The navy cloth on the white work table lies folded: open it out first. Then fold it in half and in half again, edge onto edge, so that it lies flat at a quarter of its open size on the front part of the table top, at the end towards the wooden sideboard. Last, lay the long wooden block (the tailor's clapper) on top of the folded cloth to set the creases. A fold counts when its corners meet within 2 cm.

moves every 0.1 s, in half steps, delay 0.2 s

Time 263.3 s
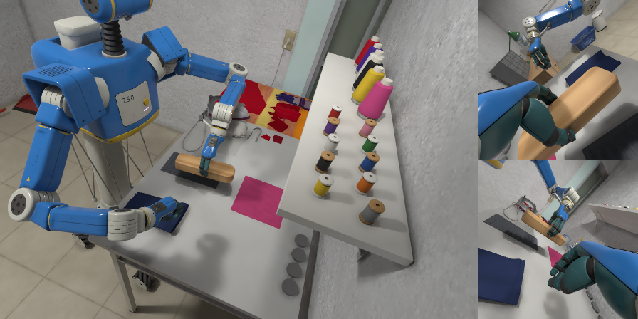C543 R475694382523593529562463570003t515538625i521556625m504556626e377682373 L497692441500600501521500598061t516487625i521412625m504411625e520643546

R488520502509486492500 L414498451
R489520504509488492500 L417500448498498500500
R491522506509488492500 L421504448
R492524510509488492500 L423512449500498500500
R494526513507488495500 L433522456e476524425
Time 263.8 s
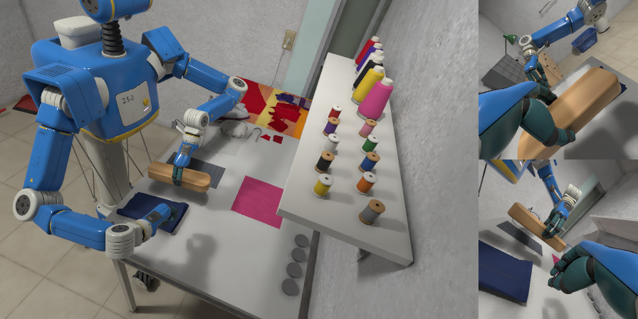C543 R472700382525589538551454573003t515538625i521556625m504556626e378686376 L476693428499600501520499598061t516487625i521412625m504411625e519650523

R495528519507488495500 L442528462e474526440
R498528523509490494500 L451536466e473530452
R500526522507490497500 L462538472e475528462
R501514516 L477522484e484518479
R500502508502498500500 L491504498498500500500e495506493
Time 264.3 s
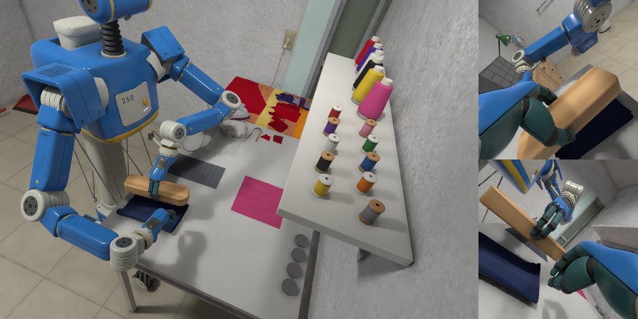C543 R471709385526583549539444573003t515538625i521556625m504556626e380689380 L457702414500600501518499598061t516487625i521412625m504411625e512658504

R499496504
hold
hold
hold
L501494504
